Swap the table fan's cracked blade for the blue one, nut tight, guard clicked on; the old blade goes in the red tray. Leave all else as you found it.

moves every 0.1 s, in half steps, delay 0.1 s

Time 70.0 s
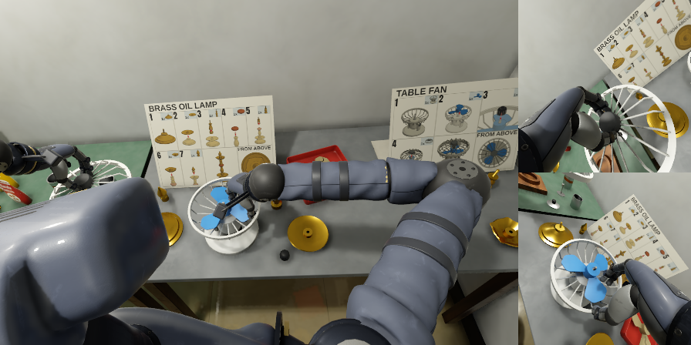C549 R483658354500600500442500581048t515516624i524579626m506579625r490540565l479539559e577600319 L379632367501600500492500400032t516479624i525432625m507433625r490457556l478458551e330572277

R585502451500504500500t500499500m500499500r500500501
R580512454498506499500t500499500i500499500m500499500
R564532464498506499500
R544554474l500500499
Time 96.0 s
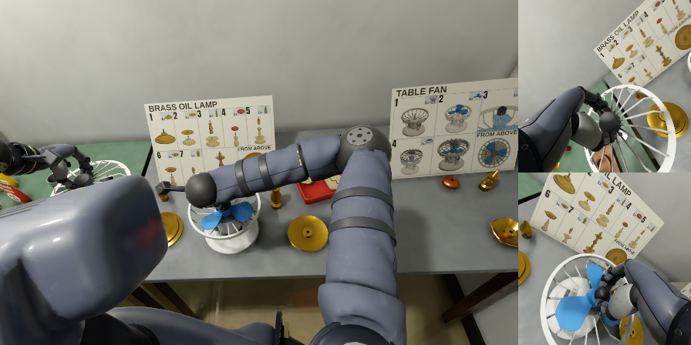C549 R463664366499600500532500595020t515529624i524563625m506565624r490541558l478540553e531597342 L378632367500600500492500400032t516479624i525432626m507432625r490457556l478458551e330572277

R502500501499608497500e408496507
R500498500499610497500t502514497r500501499l500501499e425526504
R501498498500610500500
R503500499500608500500e446510498
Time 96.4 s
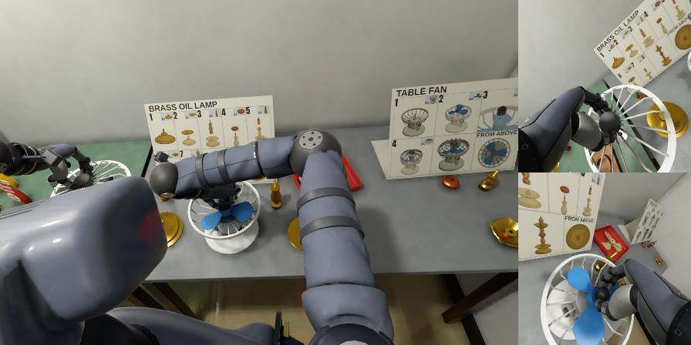C549 R462664366500600500592500540019t514530624i524564625m506565625r490542557l478542551e515602343 L378633367501600500492500400032t516479624i525432626m507432625r490457556l478458551e330572277

R503500499498608499500t502513496m500494498r500501499e451482497
R501498498500608500500e461488496 Le500498500
R501498498500608500500e480504498
R501498498500608500500
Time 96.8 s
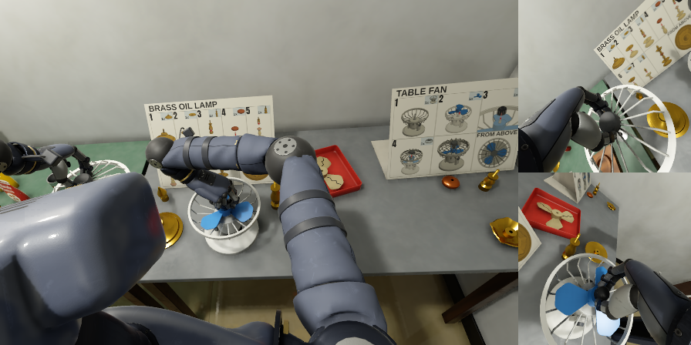C549 R463664366500600500591500460019t516530624i524564625m506565625r490543556l478542551e506601342 L378633367501600500492500400032t516479624i525432626m507432625r490457556l478458551e330572277

R501498498499608502500
R501498498499608502500
R499500497500608500500
R499498497500602500500
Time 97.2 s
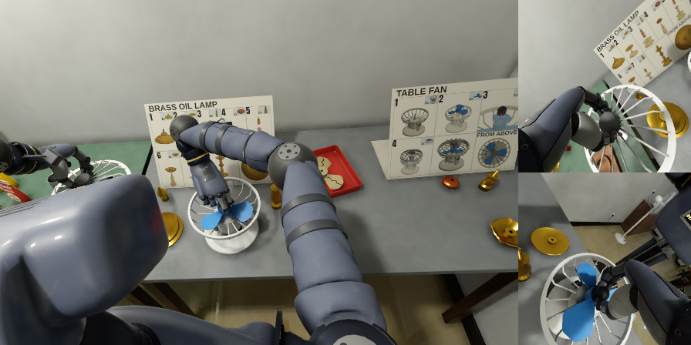C549 R463664366500600500532500405019t516530624i524564625m506565624r490543556l478542551e513606342 L379633367501600500492500400032t516479624i525432626m507432625r490457556l478458551e330572277

R499498497500566500500e552502500
R499498497500524500500
hold
hold
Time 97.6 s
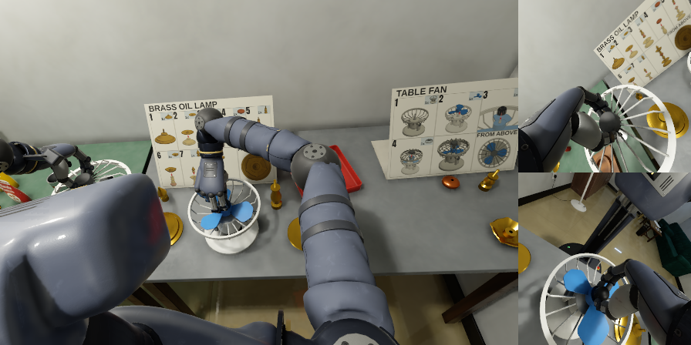C549 R463664366500600500492500400019t516530624i524564625m506565624r490543556l478542551e520606343 L379632367500600500492500400032t516479624i525432626m507432625r490457556l478458551e330572277

R499498497500500500500t499510497m500496499
R499498497502502501500t499504499i499498500m500499500
R499500497502498501500t500499500i500501500m500501500
R498500499500494500500t500499500i500502500m500502500
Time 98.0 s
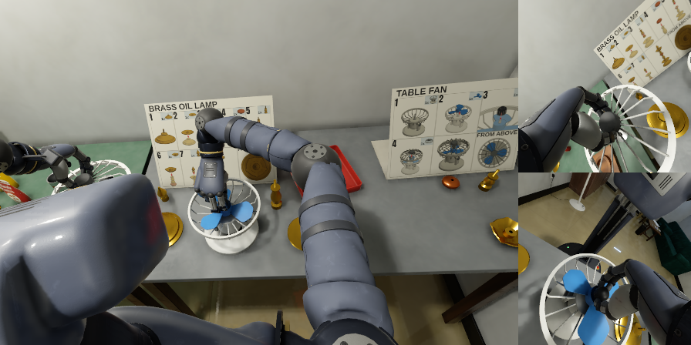C549 R463664366500600500491500400021t516529624i524564625m506565625r490543556l478542551e520606343 L379632367500600500492500400032t516479624i525432626m507432625r490457556l478458551e330572277

R498500499500488500500t500498500i500503500m500504500
R500500500500478500500t499497500i500504500m500505500
R502502501500446500500t499493500i500506500m500505500r500498503l500499501
R503502499500412500500t499495500m500504500r500498506l501498505
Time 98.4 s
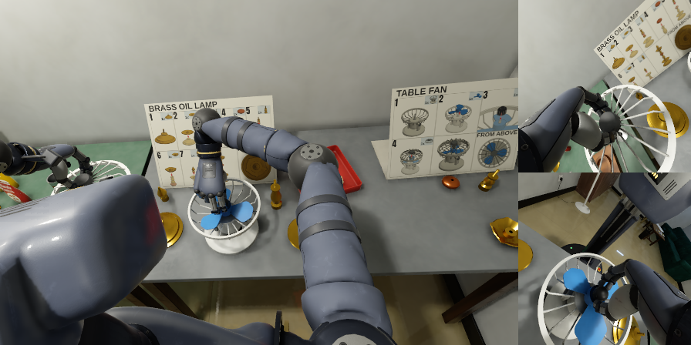C549 R463664366500600500506500400029t516525624i524569625m506569625r490543556l478542551e515606343 L378633367501600500492500400032t516479624i525432626m507432625r490457556l478458551e330572277

R501498498503396499500r500498506l500499504
R498498499503394499500r500500503l501498504
R500498500501394498500r500500502l501499504
R502500501501394498500r500500502l501499504
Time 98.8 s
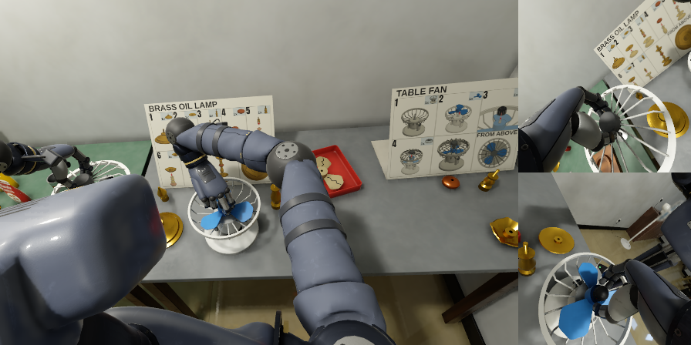C549 R462664366499600500566501425036t516521624i524572625m506572625r490540562l478540555e508603342 L378633367501600500492500400032t516479624i525432626m507432625r490457556l478458551e330572277

R504500501500394500500t499500500r500500502l500500502e514484502
R502498501500396500500r500500502l500500501e528498505
R500500500500396500500r500500502e538508506
R501500498501396498500e549510505
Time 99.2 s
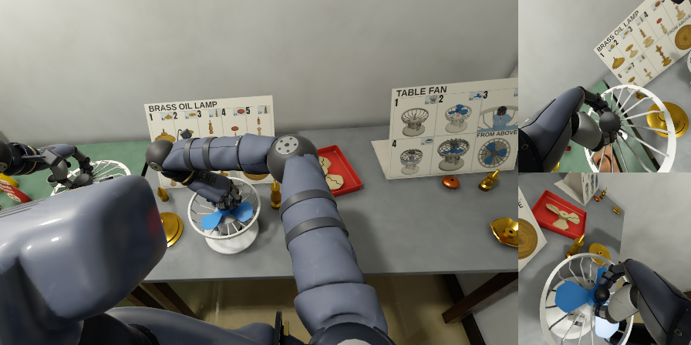C549 R463664366499600500600501506036t515521624i524572625m506573625r490540565l479539559e512600343 L378632367501600500492500400032t516479624i525432626m507432625r490457556l478458551e330572277

R501500498500396500500e558502503
R500498500500396500500
R502498501500396500500
R503500499500396500500
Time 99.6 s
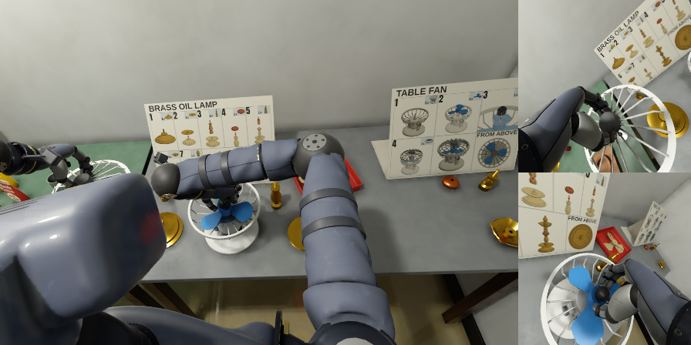C549 R463664366500600500565500576036t515521624i524572625m506573625r490540566l479539559e526596342 L379632367501600500492500400032t516479624i525432626m507432625r490457556l478458551e330572277

R501500498500396500500
R500500500500396500500
R502500501499396502500
R502500501499396502500
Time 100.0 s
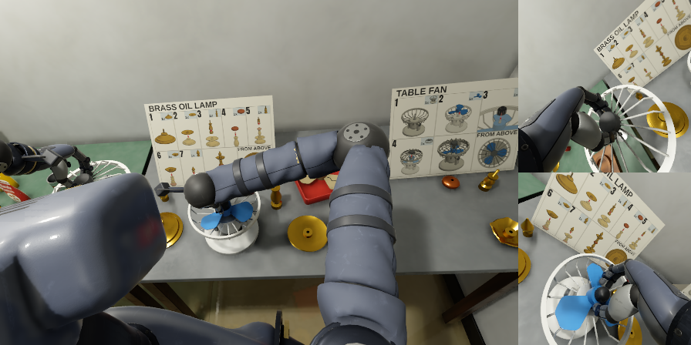C549 R462664366501600500490500600036t515521624i524572625m506573625r490540566l479539559e545591338 L379633367501600500492500400032t516479624i525432626m507432625r490457556l478458551e330572277

R502500501499404502500
R502500501497412501500
R501498503499432502500t500509500i499492500m500493500
R499498504499460502500t500512500i499488500m500489500 Lt503464487i496520493
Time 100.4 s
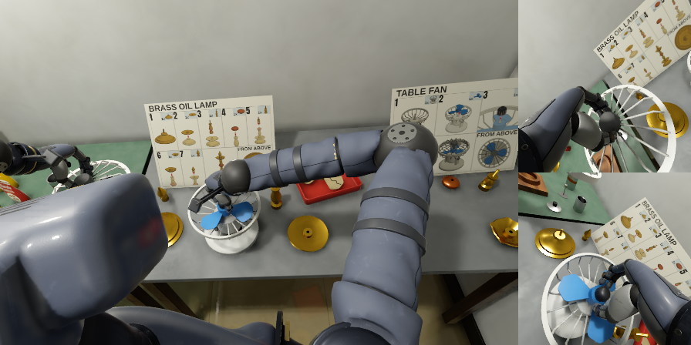C549 R463664366501600500432501574036t515521624i524572625m506573625r490540566l479539559e554589334 L379632367501600500492500400032t516479624i525432626m507432625r490457556l478458551e330572277

R499498504499480502500t500511500i500489500m500489500
R501500503499490502500t500502499i500500499m500501500
R501500503499498502500t501508497i500501499m500500499r500500498l500501498
R501500503500506500500t501513495i499498498m500497497r500500497l501500497
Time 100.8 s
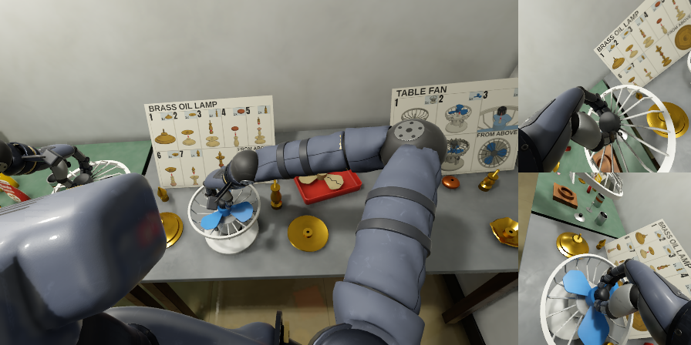C549 R463664366500600500418500557022t515528625i524564625m506565625r490540566l479539559e555587333 L379632367501600500492500400032t516479624i523432625m507432625r490457556l478458551e330572277

R500500500500526500500t500513496i499496499l501500497e499516502
R497500501500558500500t500513497i499494499m500495498r500500497l501500498
R499498502500580500500r500500497l500500498
R499498504500590500500m500494499l500500498
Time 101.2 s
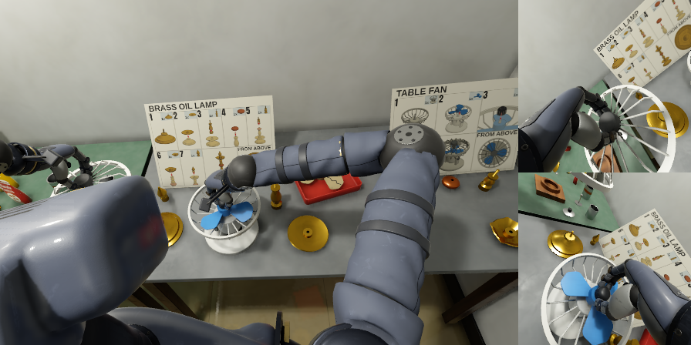C549 R463664366500600500438500579019t515530624i524564625m506565624r490540562l479539556e553591335 L379632367501600500492500400032t516479624i523432625m507432625r490457556l478458551e330572277

R499500504500596500500r500500497l500500498
R499500502501598498500l500501498
R499500502501596498500t501513496r500501497l500501498
R499500502501596498500
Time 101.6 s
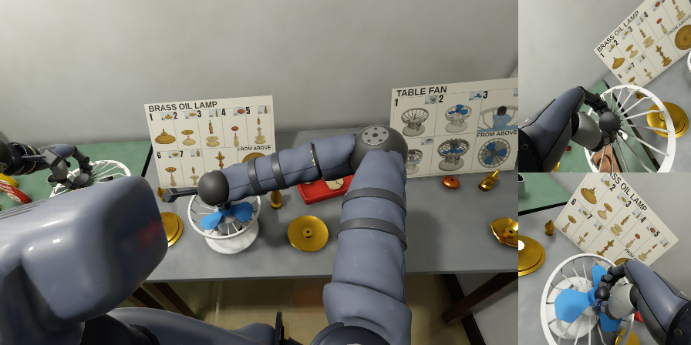C549 R463664366500600500506500600019t515529624i524563625m506565625r491540559l479540553e538595341 L378632367500600500492500400032t516479624i523432625m507432625r490457556l478458551e330572277

R502500501501596498500
R502500501501596498500r499501499l500501499e417510510
R500500500498598499500
R500500500500596500500
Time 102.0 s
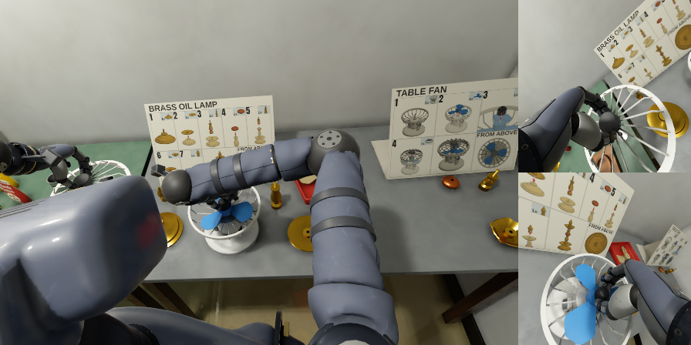C549 R463664366500600500564500577019t515529624i524563625m506565625r490541557l479541552e525598343 L378632367500600500492500400032t516479624i523432625m507432625r490457556l478458551e330572277

R501500498500596500500r500501499l500501499
R501500498498596499500e451508497
R501500498498582499500e459486498
R501498498500546500500
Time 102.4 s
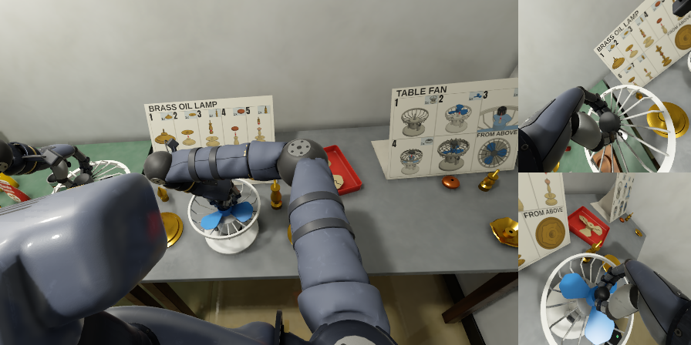C549 R463664366500600500600500505019t515530624i524563625m506565625r490542556l478542551e510601342 L379633367500600500492500400032t516479624i523432625m507432625r490457556l478458551e330572277

Lt502465488i498520494
hold
hold
R501502498500504500500t501515496i499494498m499493497r500501500
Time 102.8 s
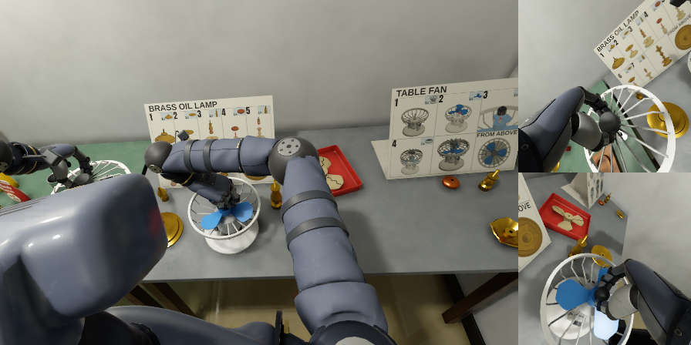C549 R463664366500600500600500492019t515530624i524563625m506565625r490542556l478542551e509601342 L379633367501600500492500400032t514479624i523432626m507432625r490457556l478458551e330572277

R503506497500510500500t502523492i498489496m499489495l500500501
R503508497500524500500t502524491m499488495e494500500
R503508499500536500500t502526490i498489496m500488495e492500498
R501508498500546500500l501500500e488504498
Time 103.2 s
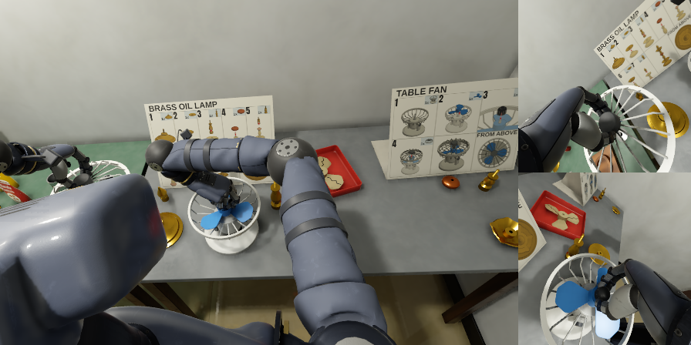C549 R463665367500600500598500478018t513530624i524562624m506565624r490543556l478542551e508601342 L378633367501600500492500400032t514479624i523432626m507432625r490457556l478458551e330572277

R501506496499550502500t506526491e489506501
R502506494499552502500
R502508494499554502500
R499508496500554500500t509526490i498491497m499486495
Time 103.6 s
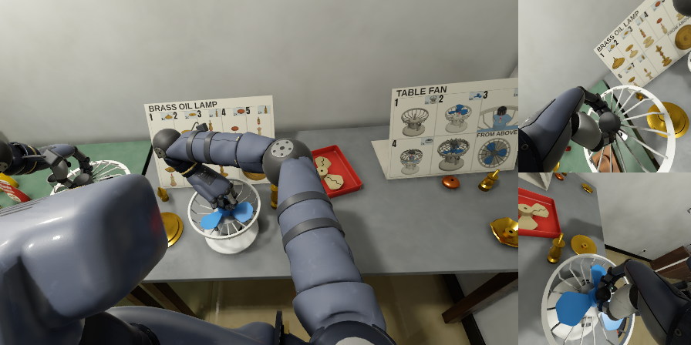C549 R463665367500600500582500443018t510530624i524561624m507565624r490543556l478542551e507602342 L379633367501600500492500400032t514479624i523432626m507432625r490457556l478458551e330572277

R499506496500554500500 Lt504465488
R500506494499554502500t513527491
R499508496499556502500
R497506495499556502500t515527491m498486495
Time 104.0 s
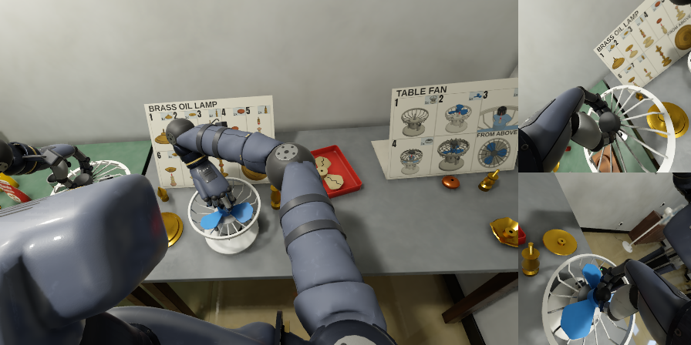C549 R464665367501600500557500418017t508530623i524560624m507565624r490543556l478542551e508605342 L379633367501600500492500400032t514479624i523432626m507432625r490457556l478458551e330572277

R497506495501552503500t517526490
R495508496502532501500
Rt519526490
hold
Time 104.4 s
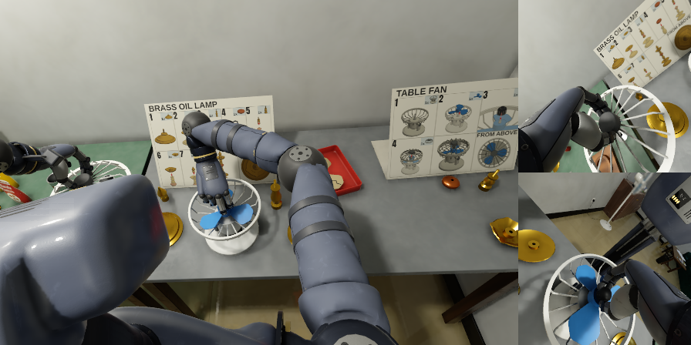C549 R464665366501600500527499404016t506531623i524559624m506566624r490543556l478542551e513607342 L379632367500600500492500400032t514479624i523432626m507432625r490457556l478458551e330572277

Rt521526490i497492497
R494506498501500503500t516520494i498493498m500489496
R492502498501484503500t506507499i499498499m500496499
R492498498502468501500t500499500i500501500m500501500
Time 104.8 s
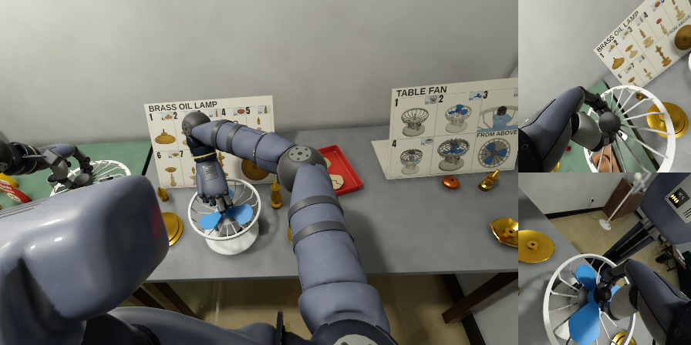C549 R464665366500600499527499404016t507531623i525560624m506566624r490543556l478542551e513607342 L379632367500600500492500400032t514479624i523432626m507432625r490457556l478458551e330572277

R492496498502476501500t499498500i500502500m500502500 Lt505465488
Rt499497500i500503500m500503500
Rt499496500i499503500m500503500
Rt503488500i499511500m500511500r500500503l500500502
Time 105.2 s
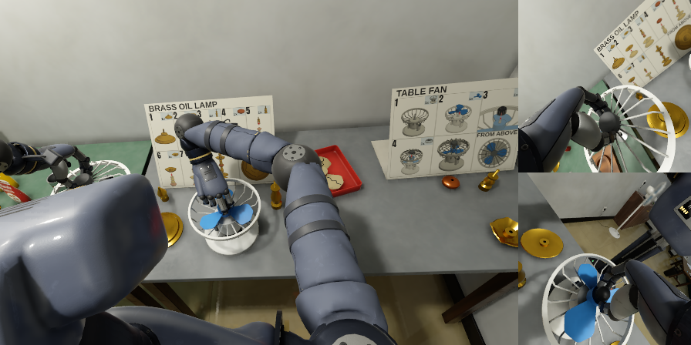C549 R463664366500600500541500409023t506528623i526565625m506569625r490543556l478542551e511606342 L379633367501600500492500400032t515479624i523432626m507432625r490457556l478458551e330572277

R500500500500498500500t506488500i499514500m500509500r500500504l501498505
Rt507492500i499511500m500505500r500496505l501497504
Rt505497501i499504501r500498505l500498504
Ri499500501r500500503l500500503 L503500499
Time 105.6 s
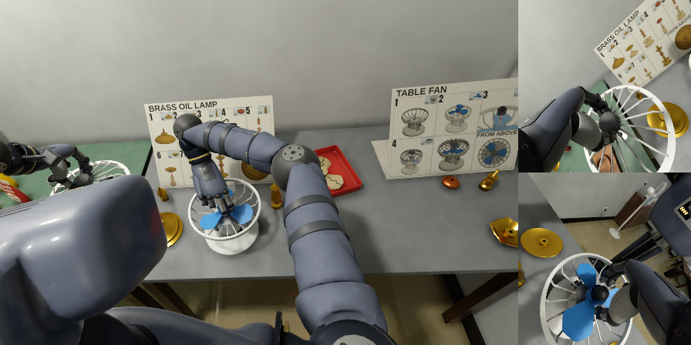C549 R463664366500600500542500409046t513517624i524578625m506578625r490541561l479540556e510606342 L378633367501600500492500400032t515479624i523432626m507432625r490457556l478458551e330572277

R500492500r500501503l500500503 L515500498500504500500
R500482500t501500500i500499500r500500502 L534500498500512500500
R506468500500494500500e508474500 L561504498500522500500
R517454499500484500500r500499501e512458502 L582506499500530500500
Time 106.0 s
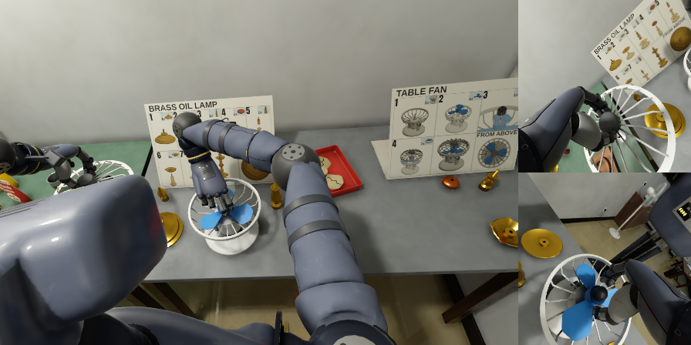C549 R463661366500600500542500409046t515516624i524578626m506578625r490541565l479539559e511603342 L384633366501600500486500401032t515479624i523432626m507432625r490457556l478458551e331570281

R537446497500466500500e525434500 L595506498502536501500
R558444497499446502500e539420497 L603504499502538501500
R573446494500428500500e550404488 L606504496501540498500
R587450492500418500500t500499500i500501500m501501500e556386476 L604504495501540498500
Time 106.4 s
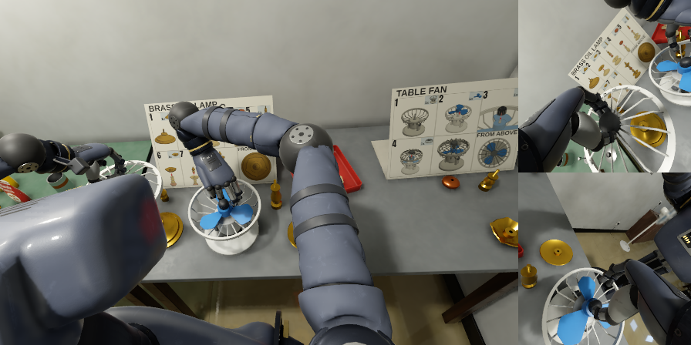C549 R472650365499600500569501428046t515516624i524577626m506578625r490540566l479539559e519586341 L405634366499600500460500408032t516479624i523432626m507432625r490457556l478458551e339560294

R595460490498416499500e566388464 L602504496501540498500
R600470488499416497500t500498500i500502500m500502500e583416461 L603504499501538498500
R602480488501418498500e595438457 L605506500501538498500
R604486491500418500500t500497500i500503500m500503500e602442444 L607508500501540498500e554502574
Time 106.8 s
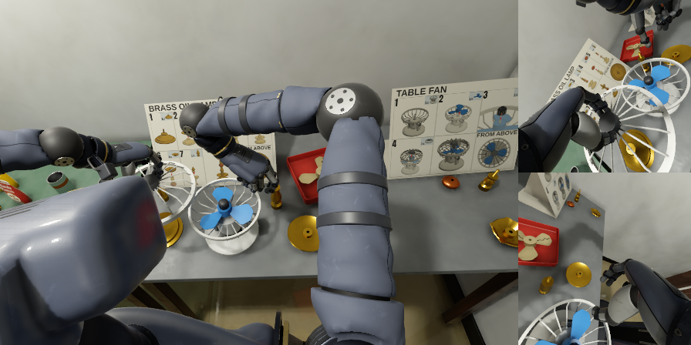C549 R491642363500600500597500476048t515515624i524578626m507579625r490540566l479539559e532569335 L424635366500600500437500422032t516479624i523432626m507432625r490457556l478458551e349555305

R606486489498418499500e613456435 L605512500501540498500e544528579
R604486489498420499500t500497500i500503500m500503500e627478425 L601514500501538498500e549530576
R602488488500420500500 L596518501501536498500e560524569
R602488488501420498500t500497500i500502500m500502500 L590518501501532498500e560522561
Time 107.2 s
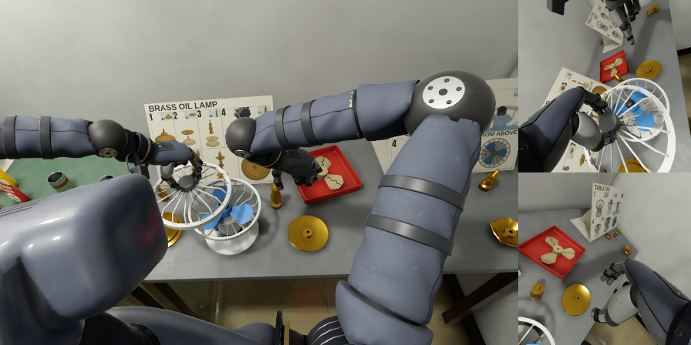C549 R517639361499600500590501544055t514512624i524582626m506582625r490540566l479539559e565560315 L450639365500600500415500447032t516479624i523432626m507432625r490457556l478458551e364559326

R598490487501422498500e638552380 L570512499501524498500t503464487e544522545
R588492488501428498500i500502500e627582376 L542506499501516498500e522526530
R566494491501446498500i500501500e588580400 L516502501e506522514
R543494497501466498500e551562432 L501500503e501508504
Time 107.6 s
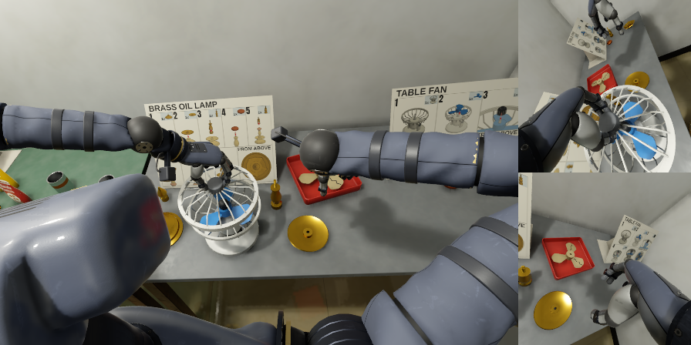C549 R535637359500600500556500583059t514510624i524584626m506584625r490540566l479539559e588570295 L463641365500600499408500461032t515479624i523432626m507432625r490457556l478458551e370563333

R521498500500484500500 Le500502500
R506500500500496500500
R500500500
hold
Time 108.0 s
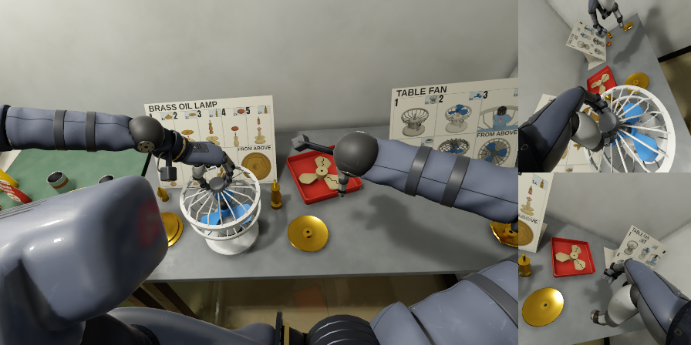C549 R541637359500600500542500591059t514510624i524584626m506584625r490540566l479539559e595579286 L463641366501600500408501461032t515479624i523432626m507432625r490457556l478458551e370564333

hold
L500506500
L500516500
L500528500e501520511
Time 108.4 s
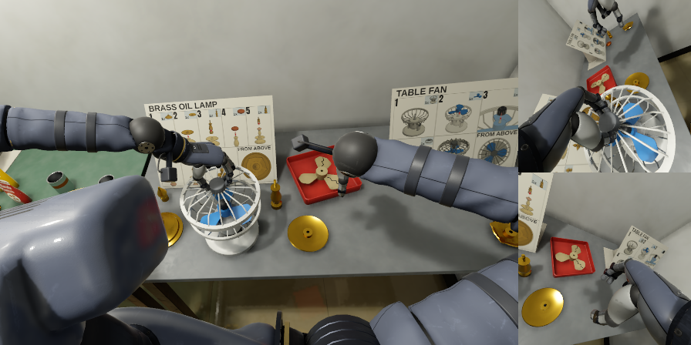C549 R541636359500600500543500591059t514510624i524584626m506584625r490540566l479539559e594579286 L463643366501600500408500461032t515479624i523432626m507432625r490457556l478458551e371564334

L500536500e500528515
L499536502e500524513
L499532502e501522511
L500530500e501522511
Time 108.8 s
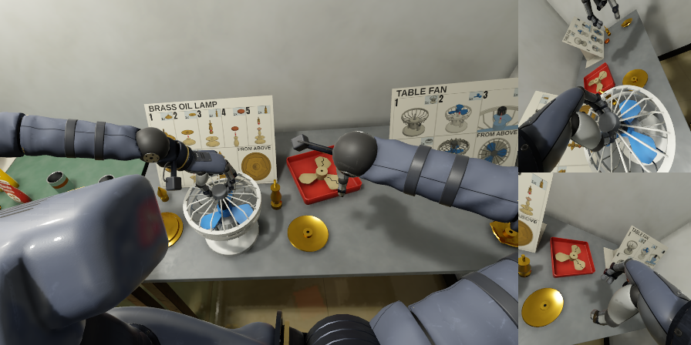C549 R541637359500600500543500590059t514510624i524584626m506584625r490540566l479539559e594579286 L463651366501600499408500461032t515479624i523432626m507432625r490457556l478458551e371570337

L501524498e500520508
L501520498
L501518498
L498514499
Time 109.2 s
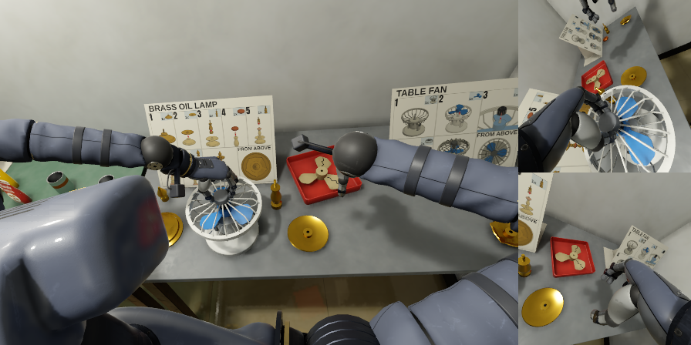C549 R541636359500600500543500590059t514510624i524584626m506584625r490540566l479539559e594579286 L464655366501600500408501461032t515479624i523432626m507432625r490457556l478458551e371573338

L498516499
L498518499
L496518499
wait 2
Lt503464488i498518494m499517493
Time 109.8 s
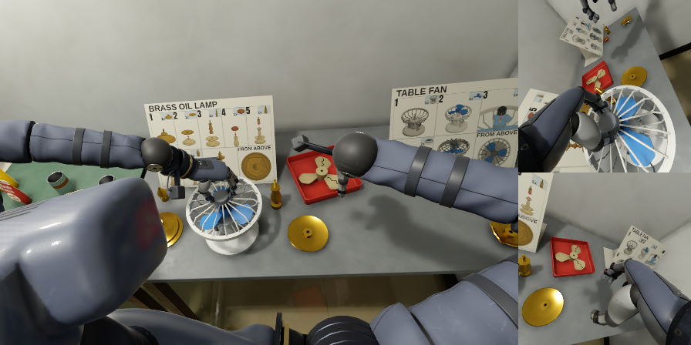C549 R541636358500600500543500590059t514510624i524584626m506584625r490540566l479539559e594579286 L464655366501600500408501461032t515479624i524432625m506432625r490457556l478458551e371573338

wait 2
L498512499
L500506500
L500500500e496506501
L500494500500502500500
hold
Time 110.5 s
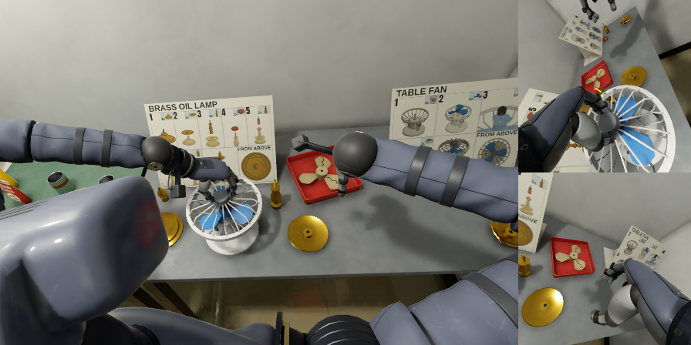C549 R541637359500600500543500590059t514510624i524584626m506584625r490540566l479539559e594579286 L464655366501600500408500462032t515479624i524432626m506432625r490457556l478458551e370574338

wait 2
L500498500
L500500500t502472492i498514496m499512495
L498502499t501490499i499505499m500504499
Lt500501500i500499500m500499500
Lt500502500i500498500m500498500
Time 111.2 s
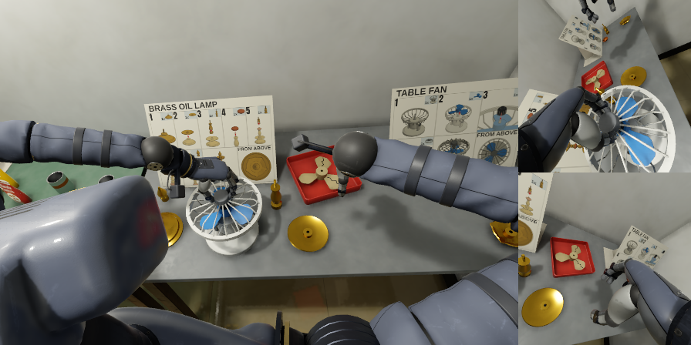C549 R541636359500600500543500590059t514510624i524584626m506584625r490540566l479539559e594579286 L464655366501600500407501462034t515480625i524431626m506432625r490457556l478458551e370574338

Lt500503500i500497500m500497500
Lt500504500i500496500m500496500
L500500500t500509500i500489500m500488500r500500503l500502504
Lt500507500i500490500m500488500r500501504l500501503
